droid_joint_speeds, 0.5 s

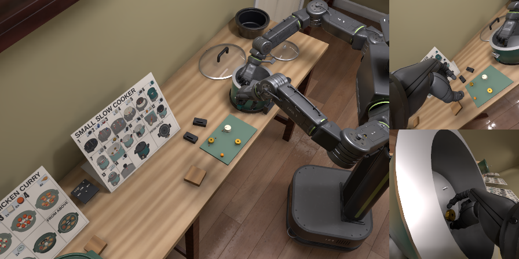R joints 89 45 -103 90 104 -38 -48, 585 -136 69, 27 -4 -96, 19 98 1, 13, tips -1 21 105, 26 55 106, 6 37 58, -8 35 52, -18 34 46. L joints 129 50 -112 94 107 -61 13, 563 199 320, -1 -1 -100, -87 49 0, 20, tips 13 -17 104, 13 -62 105, 6 -37 62, -9 -34 55, -19 -34 49. Torso joints 732. Base. Camera 568 1144 1399, 12 -59 -80, -98 -19 0

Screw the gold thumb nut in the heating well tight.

[0.00, 0.00, 0.00, 0.00, 0.00, 0.00, 0.00, 1.00, 0.030, 0.020, 0.000, -0.017, -0.026, -0.006, 0.000, 0.000, 0.000, 0.000, 0.000, 0.000, 0.000, 0.000, 0.000, 0.00, 0.00, 0.00, 0.00, 0.00, 0.00, 0.00, 0.76, 0.000, 0.000, 0.000, 0.000, 0.000, 0.000, 0.000, 0.000, 0.000, 0.000, 0.000, 0.000, 0.000, 0.000, 0.000, 0.000, 0.000, 0.000, 0.000]
